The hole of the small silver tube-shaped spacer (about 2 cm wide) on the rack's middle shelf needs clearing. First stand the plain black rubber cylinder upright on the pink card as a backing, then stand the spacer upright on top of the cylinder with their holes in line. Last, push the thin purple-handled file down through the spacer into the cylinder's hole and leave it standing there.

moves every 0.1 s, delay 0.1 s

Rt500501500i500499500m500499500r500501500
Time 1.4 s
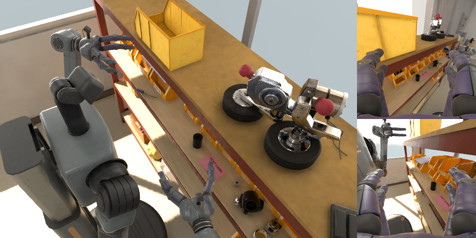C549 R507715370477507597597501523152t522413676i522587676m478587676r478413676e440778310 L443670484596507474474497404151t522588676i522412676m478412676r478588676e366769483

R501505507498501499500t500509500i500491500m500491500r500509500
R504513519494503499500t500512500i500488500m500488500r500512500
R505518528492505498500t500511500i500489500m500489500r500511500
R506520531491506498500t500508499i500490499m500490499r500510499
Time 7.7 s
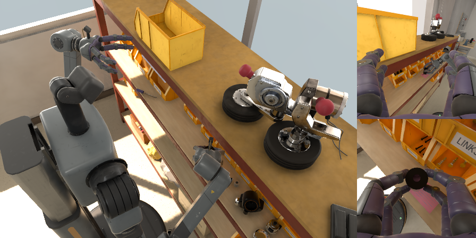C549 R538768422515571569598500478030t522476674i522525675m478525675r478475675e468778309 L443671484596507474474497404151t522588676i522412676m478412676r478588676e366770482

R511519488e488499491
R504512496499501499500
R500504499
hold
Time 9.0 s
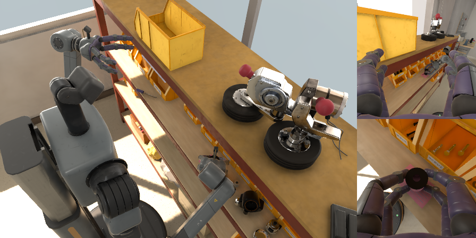C549 R541776419517574565597498477030t522476674i522525675m478525675r478475675e466777307 L443670484596507474474497404151t522588676i522412676m478412676r478588676e366769483

hold
R500501500t500513495i500479492m500478492r500521492
Rt500499500i500499500m500499500r500501500
Rt500499500i500501500m500501500r500499500
Rt500498500i500502500m500502500r500497500
Rt500497500i500503500m500503500r500497500
Rt500492500i500508500m500508500r500491500
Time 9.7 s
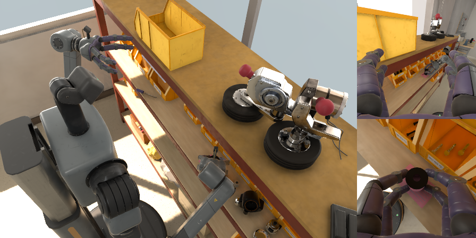C549 R541776419517574565597498477037t522473674i522528675m478528675r478472675e466777307 L443671484596507474474497404151t522588676i522412676m478412676r478588676e366770483

Rt500487501i500513500m500513500r500488500
Rt500490501i500510500m500511500
Rm500506500r500495500
Ri500501501r500498501
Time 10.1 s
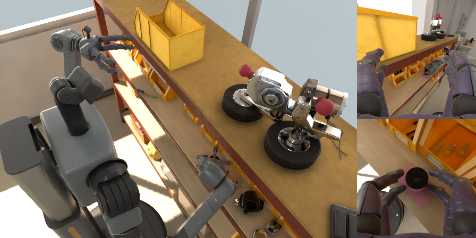C549 R541776419517574565597498477060t522461675i522540676m478540675r478460676e466777307 L443671484596507474474497404151t522588676i522412676m478412676r478588676e366769483

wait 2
R497487489e499499497
R495475479500501501500e499497493
R493475477497505502500e502496494
R492482481494510503500t500503501i500495500m500497501r500504500e504498496
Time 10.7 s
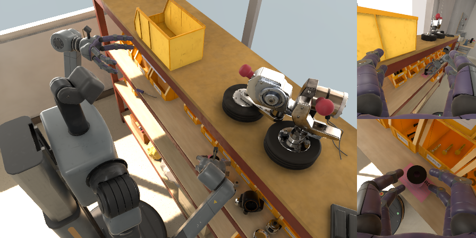C549 R539770413517574565597499475059t522461675i522540676m478540675r478460676e466776305 L443670484596507474474497404151t522588676i522412676m478412676r478588676e366769482

R495491486494514503500t500511501i500488500m500489501r500512500e502500498
R499498490495517502500t500511501i500488500r500512500e499501500
R504500490497518500500t500507500i500494500m500488500r500511500e495501500
R508498489498518498500t500509497i500488497m500488497r500512497e499496492
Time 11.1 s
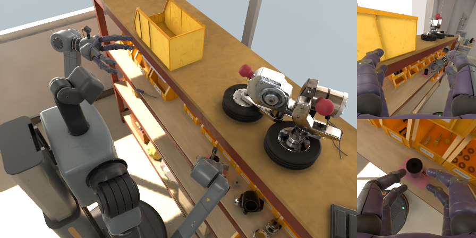C549 R538767407528580554589500454039t522471677i522529676m478531676r478470676e465776304 L443671484596507474474497404151t522588676i522412676m478412676r478588676e366770483

R509497490499516497500t500503500i500497500m500496500r500503500e507490484
R508498492499514497500t500509498i500488497m500489497r500511497e513486478
R508498493499513497500t500515495i500479492m500479492r500521492e524476468
R509498493500511497500t500498501i500502501m500502501r500498501e534463459
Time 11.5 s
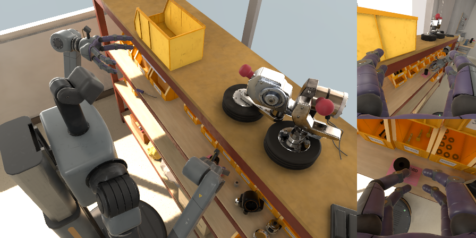C549 R542766403543579544575496434023t522479675i522521674m478521674r478480674e471769294 L443671484596507474474497404151t522588676i522412676m478412676r478588676e366770483

R509498494501509498500t500493502r500491503e536456459
R508499495501508498500e534454465
R510499495502509497500e530455472
R516499493504512496500e520463479
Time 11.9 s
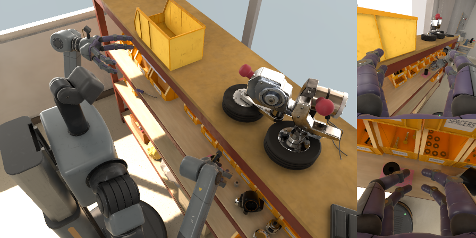C549 R546765400552577537564493424029t522475676i522524676m478524676r478476676e486750278 L443670484596507474474497404151t522588676i522412676m478412676r478588676e366770483

R523500492506514494500e509475486
R529503493509514492500e495492491
R530507494510512491500e485507497
R527513497508511492500e485516504
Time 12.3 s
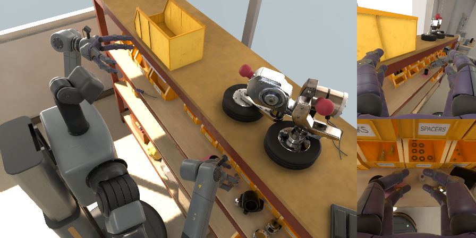C549 R558766396566568532547497412031t522475676i522525676m478525676r478475676e485745274 L443671484596507474474497404151t522588676i522412676m478412676r478588676e366770483

R521515500506510494500
R511510501
hold
hold
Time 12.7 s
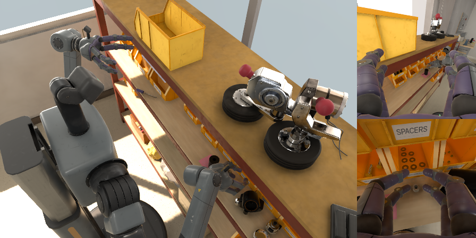C549 R565771396574560529537500407031t522475676i522525676m478525676r478475676e483749276 L443671484596507474474497404151t522588676i522412676m478412676r478588676e366769483

hold
hold
R500502501
R502510502
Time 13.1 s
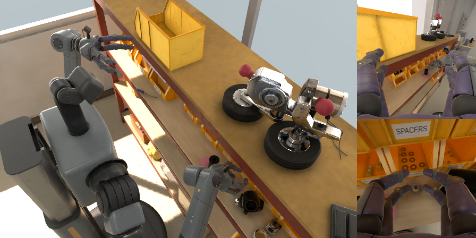C549 R565771396574560529537500407031t522475676i522525676m478525676r478475676e483749277 L443671484596507474474497404151t522588676i522412676m478412676r478588676e366769483

R503518503500498500500
R504518503e502495496
R504514502500498500500e506490495
R502507501e504493496
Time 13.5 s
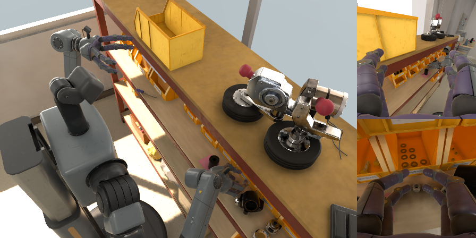C549 R567777397574560531539500408031t522475676i522525676m478525676r478475676e484748276 L443670484596507474474497404151t522588676i522412676m478412676r478588676e366769482

Re501497498
hold
Rt500504500i500496500m500495500r500504500
Rt500505500i500495500r500505500
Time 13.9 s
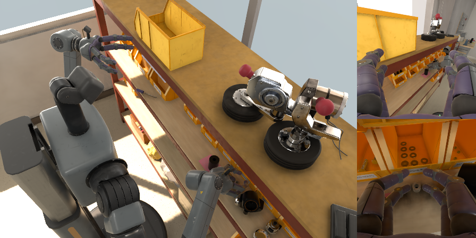C549 R567779397573560531540500408031t522475676i522525676m478525676r478475676e484747275 L443670484596507474474497404151t522588676i522412676m478412676r478588676e366769482

Ri500495500m500494500r500505500
Rt500505500i500495500m500494500r500505500
Rt500505500i500495500m500494500r500505500
Rt500505500i500495500m500499500r500501500
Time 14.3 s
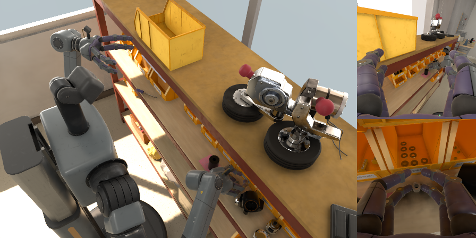C549 R567779397573560531540500408019t522481676i522519676m478519676r478480676e484747275 L443671484596507474474497404151t522588676i522412676m478412676r478588676e366769482

Rt500505500i500495500m500500499
Rt500505500i500495500r500500499
Rt500505500i500495500
Rt500505500i500495500
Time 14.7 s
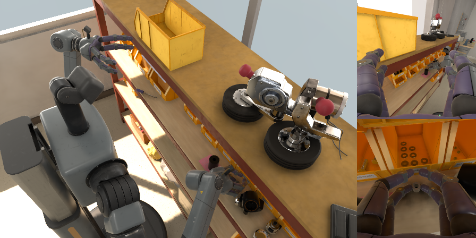C549 R567779397573560531540500408006t522488676i522513676m478519676r478480676e484747275 L443671484596507474474497404151t522588676i522412676m478412676r478588676e366769482

Rt500505500i500494500
Rt500502500i500497500
Rt500506497i500490495m500489496r500511496
Rt500515491i500476486m500474488r500526488
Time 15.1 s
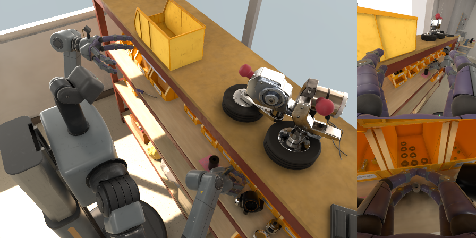C549 R567779397573560531540500408000t522492676i522509677m478519676r478480676e484747275 L443671484596507474474497404151t522588676i522412676m478412676r478588676e366769482

Rt500525485i500464476m500461479r500539479
Rt500526483i500462473m500459476r500541476
Ri500462474r500541477
hold
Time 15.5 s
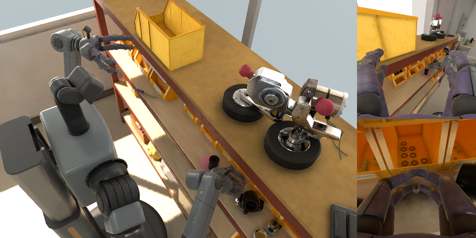C549 R567779397573560531540500408000t522494674i522507674m478516675r478482675e484747275 L443671484596507474474497404151t522588676i522412676m478412676r478588676e366769482

Rt500525485
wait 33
R496485501500498500500 Lt500497500i500503500m500503500r500497500
R491470502500494500500 Lt500489500i500511500m500511500r500489500
R487467504500488500500 Lt500488500i500512500m500512500r500488500
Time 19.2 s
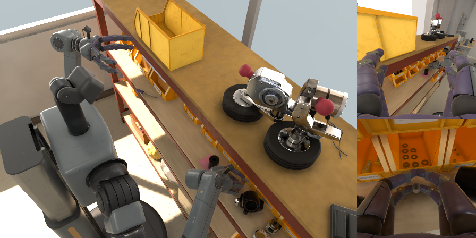C549 R565772398572560534543500410000t522494674i522507674m478516675r478482675e485743273 L443671484596507474474497404148t522584676i522416676m478416676r478584676e366769482

R485471507500484500500 Lt500490500i500511500m500511500r500489500
R484477509500482500500e499474485 Lt500494500i500511500m500511500r500489500
R486483510500481500500e496480487 Lt500495500i500511500m500511500r500489500
R487486511500480500500 Lt500495500i500511500m500511500r500489500
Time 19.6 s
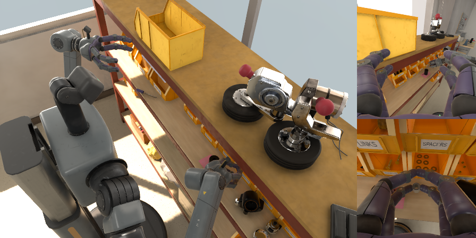C549 R558762402560561552565500424000t522494674i522507674m478516675r478482675e486732267 L443671484596507474474497404121t522572676i522431676m478431676r478569676e366770483

R487487513500480500500 Lt500493500i500511500m500511500r500489500
R486489515501481500500 Lt500492500i500511500m500511500r500489500
R486491516501481500500 Lt500492500i500511500m500511500r500489500
R485492518500481500500 Lt500492500i500512500m500512500r500488500
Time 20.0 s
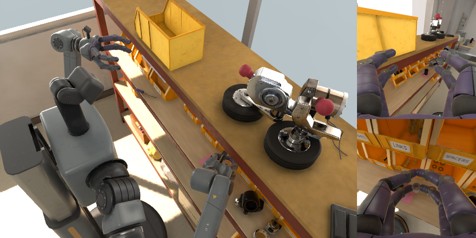C549 R551757409543560567584500446000t522494674i522507674m478516675r478482675e488724264 L443670484596507474474497404099t522563676i522444676m478444676r478556676e366770483

R485493521500481500500 Lt500491500i500512500m500512500r500488500
R485496522500481500500 Lt500491500i500512500m500512500r500488500
R485500522501482500500 Lt500491500i500512500m500512500r500488500
R489506517501486500500 Lt500491500i500512500m500512500r500488500
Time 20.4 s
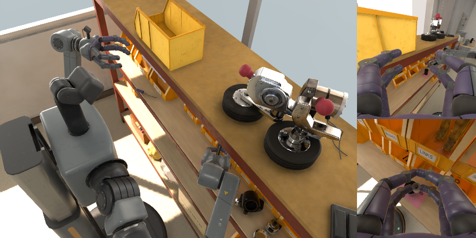C549 R543755419523561576596499472000t522494674i522507674m478516675r478482675e499711267 L443671484596507474474497404075t522552676i522458676m478458676r478542676e366770483

R493511510501490500500 Lt500489500i500512500m500512500r500488500
R496509505 Lt500488500i500512500m500512500r500488500
Lt500488500i500511500m500511500r500489500
Lt500488500i500506500m500506500r500494500
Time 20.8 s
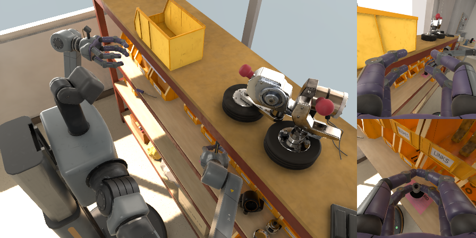C549 R541758422516560578598499480000t522494674i522507674m478516675r478482675e504702269 L443671484596507474474497404047t522538676i522472676m478472676r478528676e366770483

Lt500487500i500504500m500504500r500496500
Lt500498499i500503499m500503499r500497499
Lt500493498i500514496m500514496r500486496
Lt500496500i500501500m500501500r500499500
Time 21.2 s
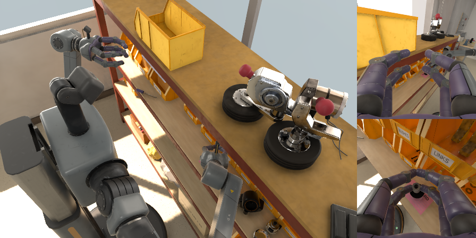C549 R541758422516560578598500480000t522494674i522507674m478516675r478482675e503703269 L443671484596507474474497404032t522530675i522478675m478478675r478522675e366770483

Lt500491498i500509497m500509497r500491497
Lt500482495i500519492m500519492r500481492
Lt500499500i500495501m500495501r500505501
Lt500504502
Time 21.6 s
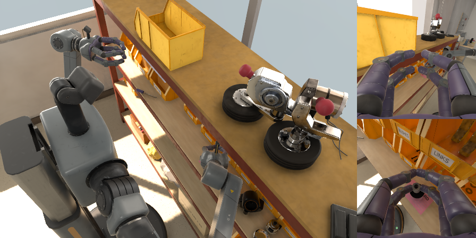C549 R541758422516560578598500480000t522494674i522507674m478516675r478482675e503703269 L443671484596507474474497404002t522514672i522492670m478491671r478509671e366770483

hold
hold
hold
hold
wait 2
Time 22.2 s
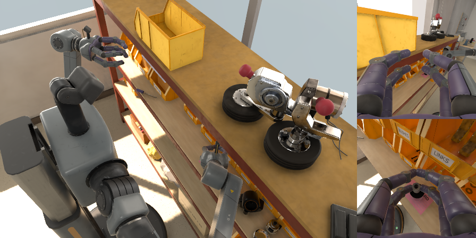C549 R541758422516560578598500480000t522494674i522507674m478516675r478482675e503703269 L443671484596507474474497404027t522523676i522477676m478477676r478523676e366770483

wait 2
R501504499501500501500
R502508499
R502509499501500500500
R501506499501500500500
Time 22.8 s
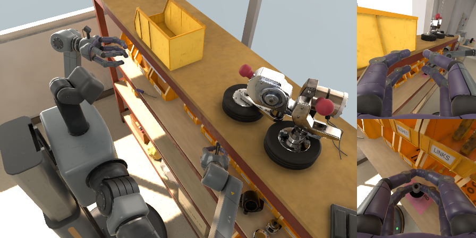C549 R542761421516559579598501480000t522494674i522507674m478516675r478482675e503703269 L443670484596507474474497404027t522523676i522477676m478477676r478523676e366770483

R500503500
hold
R500500500
hold
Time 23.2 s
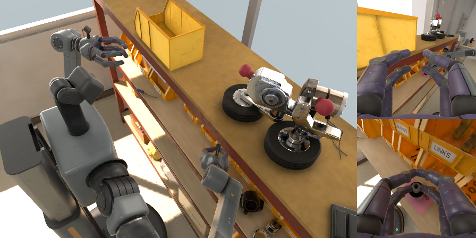C549 R542761421516559579598501480000t522494674i522507674m478516675r478482675e503703268 L443671484596507474474497404027t522523676i522477676m478477676r478523676e366770483

hold
Rt500520488i500468480m500465481r500535481
Rt500502496i500490492m500484492r500517492
Rt500483501i500514500m500506500r500496500
Rt500478502i500522502m500512501r500489501
Rt500481503m500514501r500488501
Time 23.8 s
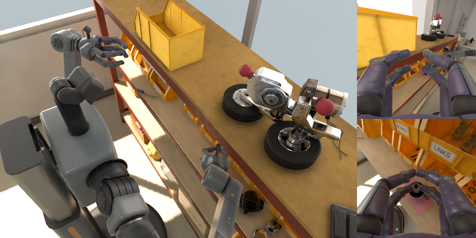C549 R542761421516559579598501480005t522486673i522510672m478518674r478481675e503703268 L443671484596507474474497404027t522523676i522477676m478477676r478523676e366770483

Rm500511502r500489502
Rm500504501r500496501
Ri500502500r500500501
Rr500502500
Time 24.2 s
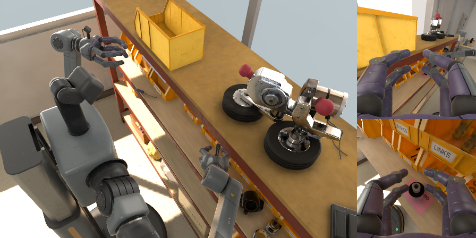C549 R542761421516559579598501480038t522471676i522528676m478529676r478471676e503703268 L443671484596507474474497404027t522523676i522477676m478477676r478523676e366770483

Rm500499500
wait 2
R499496494501499500500t500495500i500505500m500505500r500495500e485524493 L499507504501500502500
R498492487t500487500i500514500m500513500r500487500e470544488 L498515509501500504500
R498491483501500500500t500479500i500522500m500521500r500479500e466543489 L498517510501501504500
R498490482502499499500t500479500i500522500m500521500r500478500e466535492 L498518511501501505500
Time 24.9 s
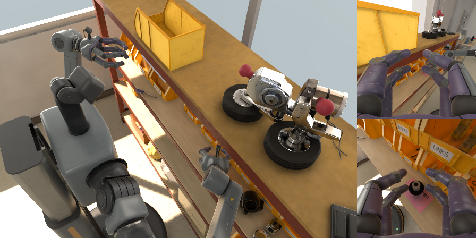C549 R541759418515558580598501481054t522463676i522536676m478536676r478464677e493718265 L443675487596511474474497404027t522523676i522477676m478477676r478523676e365771480

R499491477503498499500e458536493 L498523515502500506500
R499490473503498499500e453536495 L498527517502500507500
R498490470505497499500e451532498 L497529517502501508500
R499490466507496499500 L497531519503501509500
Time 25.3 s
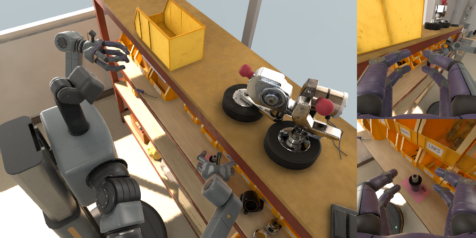C549 R540755407514554583599500484089t522446676i522554676m478554676r478446677e472733263 L442686493594520473473497404027t522523676i522477676m478477676r478523676e363772476

R501492463508496499500 L498534522503500509500
R501492460510496499500 L498538524503501510500e476494487
R501493456512496499500 L497541526503501511500e463486486
R501493453514497499500 L496543526504501511500e461482488
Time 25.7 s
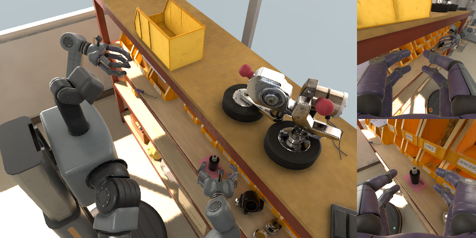C549 R540750390510541591599500489090t522446676i522554676m478554676r478445676e448745267 L441703503590534472471498404027t522523676i522477676m478477676r478523676e354769471

R502494452514497499500e462530527 L497543527504501511500e472485493
R504495457513497499500e474537535 L498543527504500511500e484489499
R504496464512497500500e486536536 L499544528504500512500
R502497477508498500500e495524525 L500544528504501512500
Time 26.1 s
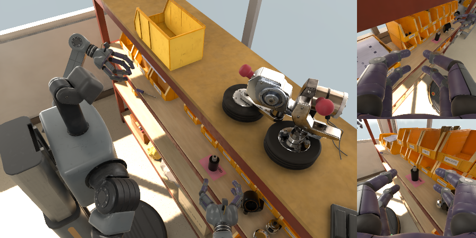C549 R541747370507522597600499492090t522446676i522554676m478554676r478445676e435759281 L439723515583549473470499405027t522523676i522477676m478477676r478523676e345764469

R500498492e500509510 L499543527504501511500
Re502502502 L499543527504500511500
L500543528504500511500
R501500500 L501543528504501511500
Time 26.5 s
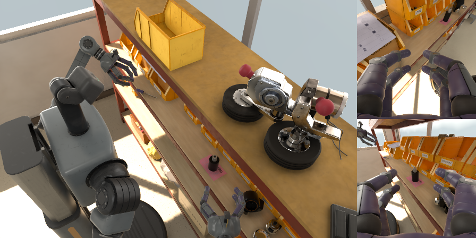C549 R540747366506517598600500494090t522446676i522554676m478554676r478445676e435761284 L439743528573564475468499405027t522523676i522477676m478477676r478523676e341760473

L501543528504501510500
L503543528504500510500
L505542529504500510500
L508536527504500509500
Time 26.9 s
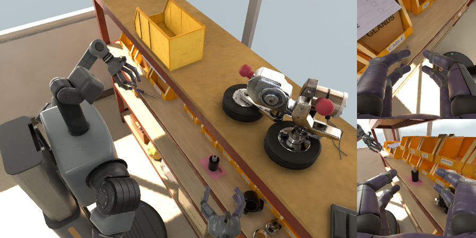C549 R541747366506517598600500494090t522446676i522554676m478554676r478445676e435761284 L440763540561575477466499406027t522523676i522477676m478477676r478523676e341755480

L511528523503500506500
L509517514503500503500
L504506505
L501499501501499500500
